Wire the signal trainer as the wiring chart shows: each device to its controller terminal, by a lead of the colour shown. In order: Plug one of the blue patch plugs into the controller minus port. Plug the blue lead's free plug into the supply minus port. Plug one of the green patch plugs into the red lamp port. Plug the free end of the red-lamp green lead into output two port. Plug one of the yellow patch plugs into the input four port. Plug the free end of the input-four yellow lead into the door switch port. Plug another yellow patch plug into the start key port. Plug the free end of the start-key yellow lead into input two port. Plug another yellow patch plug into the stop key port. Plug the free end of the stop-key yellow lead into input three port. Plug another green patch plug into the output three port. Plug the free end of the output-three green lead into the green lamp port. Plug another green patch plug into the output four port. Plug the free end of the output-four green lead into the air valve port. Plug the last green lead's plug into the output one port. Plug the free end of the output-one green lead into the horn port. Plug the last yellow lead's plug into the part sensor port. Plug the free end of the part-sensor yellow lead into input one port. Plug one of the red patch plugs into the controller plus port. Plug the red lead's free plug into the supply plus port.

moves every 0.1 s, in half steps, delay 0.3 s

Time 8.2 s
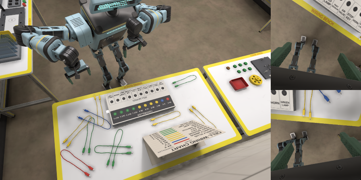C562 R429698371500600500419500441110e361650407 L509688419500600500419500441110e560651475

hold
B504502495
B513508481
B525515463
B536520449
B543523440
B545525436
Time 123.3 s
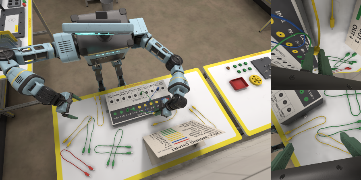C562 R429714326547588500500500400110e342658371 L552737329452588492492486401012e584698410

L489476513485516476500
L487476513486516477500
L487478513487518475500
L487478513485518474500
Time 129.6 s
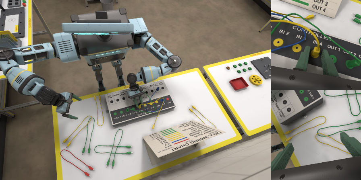C562 R429714326547588500500500400110e342658371 L527748346531565431409500459028e582696407

L496492505
L494484511
L490474518
L488468524
L491458522503496505500
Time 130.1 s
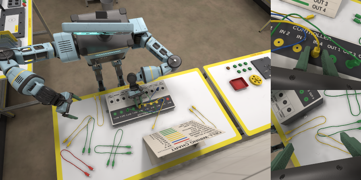C562 R429713325547588500500500400110e342658371 L527747346531565431409500459028e582695407

L496454518506492513500
L506454508508486520500
L513456500510482522500
L514458494511482525500
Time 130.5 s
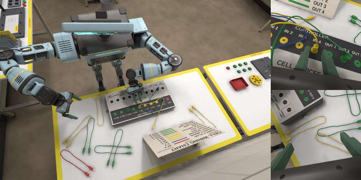C562 R429714326547588500500500400110e342658371 L525740351531566432409499458028e582692406

L516462490510482526500
L518464489512482527500
L518464491512482527500
L516464490510482526500
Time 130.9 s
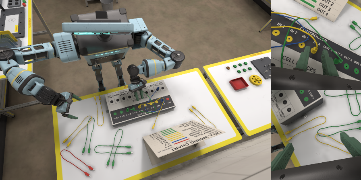C562 R429714326547588500500500400110e342658371 L527729351526577441417486446028e586687411

L516466488510482526500
L517466487510482528500
L519470487510482528500
L521476488510482526500
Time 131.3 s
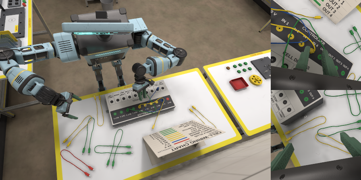C562 R429714326547588500500500400110e342658371 L531721349517586451429476433028e588684414

L521480486510482526500
L523484482512482527500
L525490481512482527500
L527494481510482526500e506500508
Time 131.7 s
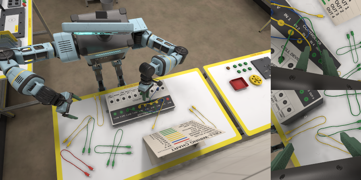C562 R429714326547588500500500400110e342658371 L534715347506591459443469424028e590684416

L528496479510482526500
L530496478510480526500
L530500478510480526500
L532504479510482526500
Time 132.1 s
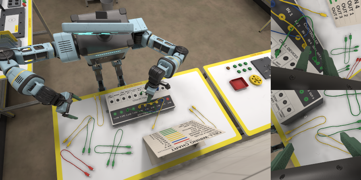C562 R429714326547588500500500400110e342659371 L541713342490594468464467413028e591684418

L533504477510482526500
L531504476510482526500
L531504476510482526500
L531504474510482526500
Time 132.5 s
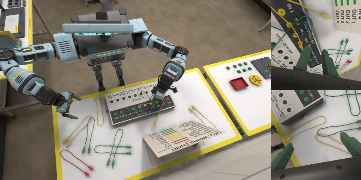C562 R429713326547588500500500400110e342659371 L546713338477593473481469407028e591686418

L531504474510482526500
L531504476510482526500
L531506476511482525500
L529510474510482526500
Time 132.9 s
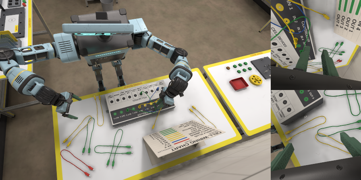C562 R429714326547588500500500400110e342659371 L553713332461589477500475403028e590689417

L526516473510482526500
L521524475509482524500
L513532479508486520500
L508536482507488517500
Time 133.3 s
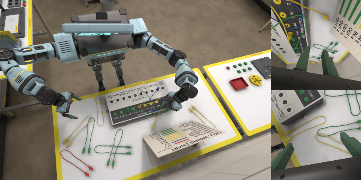C562 R429714326547588500500500400110e342659371 L561715326445581478519486403028e587692412

L503534484506490514500
L503528490503492509500
L501520492502494507500
L501510496503496505500
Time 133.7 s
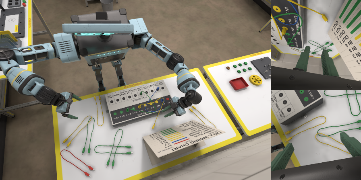C562 R429714326547588500500500400110e342659371 L563721322437574477530496405028e585695409

hold
L500500500
hold
hold
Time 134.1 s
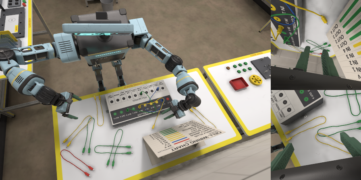C562 R429714326547588500500500400110e342659371 L564726320433571476534500406028e583698408

L498504499500496500500
L497508497501490498500
L495512496501486498500
L491516495501482498500
L492520493501478496500
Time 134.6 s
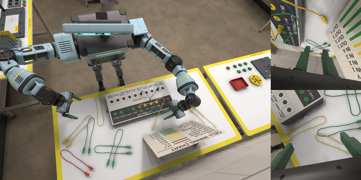C562 R429714326547588500500500400110e342659371 L563726320434571475535500407028e584698409

L492522491503476497500
L492524493503474497500
L490524493501474496500
L490524493501476496500
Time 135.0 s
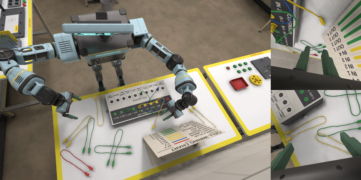C562 R429714326547588500500500400110e342659371 L562729319439572467548500412028e587700413

L490526493503476499500
L492528493503474497500
L494532494501476496500
L491544495501480498500e503506509
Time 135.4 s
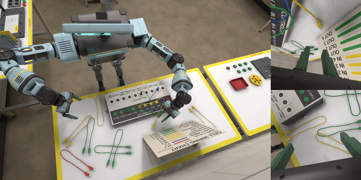C562 R429713326547588500500500400110e342659371 L560735317448574458563500423028e589703417

L492554498503486499500
L496550501
L496542501
L497528501
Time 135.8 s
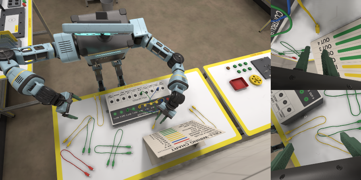C562 R429713326547588500500500400110e342659371 L558742316458576450576500435028e590704420

L498518499
L500510500
hold
hold
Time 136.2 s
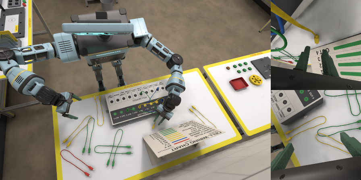C562 R429714326547588500500500400110e342658371 L557752316460577450578500437028e590707420

hold
L497508497
L494516492
L491524489
L489526488
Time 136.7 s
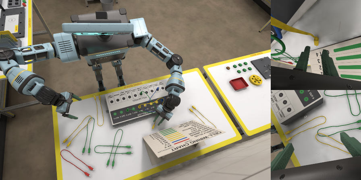C562 R429714326547588500500500400110e342658371 L557753316460577450578500437028e589708420

L489526488498498499500
L491522489
L493520489500500500500
L495514490
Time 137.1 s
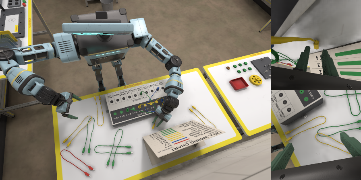C562 R429714326547588500500500400110e342658371 L555757314459577450578500437028e587710418

L496510494
L499506497
hold
hold
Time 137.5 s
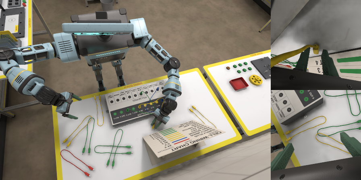C562 R429714326547588500500500400110e342658371 L553762312460576450578500437028e585712415

L500500500500500500472
hold
hold
hold
hold
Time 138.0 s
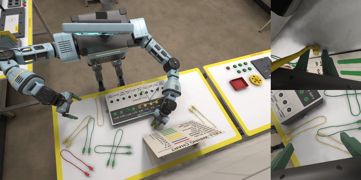C562 R429714326547588500500500400110e342658371 L553762311460576450578500437028e585713415

hold
L500486500
L501470503
L501454503
L501446504
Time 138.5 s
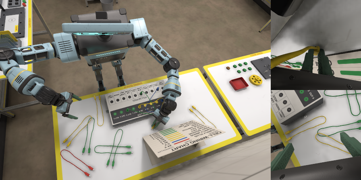C562 R429714326547588500500500400110e342658371 L553762311460576450578500437012e585713415

L500432506501502498500
L499424508500506494500
L496428513498512487500
L490440518496518480500
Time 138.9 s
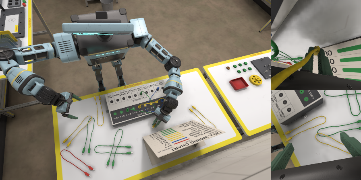C562 R429714326547588500500500400110e342658371 L553754312460576449578500438012e586709416

L488454517495522475500
L490462518496524473500
L490468518498524474500
L488470517498522474500
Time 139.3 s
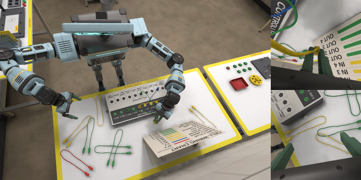C562 R429714326547588500500500400110e342658371 L552738315463579451572491431012e589701417

L486472517495522475500
L488472517495522475500
L488470517497522476500
L488470517498524474500e499468497
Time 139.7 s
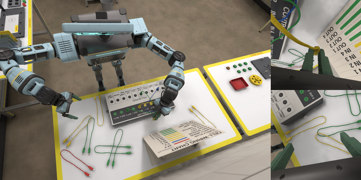C562 R429714326547588500500500400110e342658371 L550731318471584455556476420012e589696416

L489472515496524473500
L489472513495522475500
L489476515497522476500
L489474515496522473500
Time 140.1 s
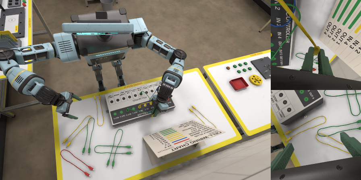C562 R429713326547588500500500400110e342658371 L547725322480588456535465413012e589690416

L489476515496522473500
L489480515497522476500
L489482513495522475500
L487484513495522475500
